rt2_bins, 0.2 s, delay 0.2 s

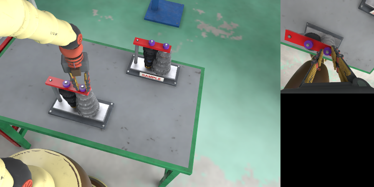R 468 20 232, 0 0 -100, 44 -90 0, 30. Base. Camera 31 -310 1007, 53 9 -85, 28 -96 7

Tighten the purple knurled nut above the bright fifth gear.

0 128 128 128 127 128 121 171 128 128 128
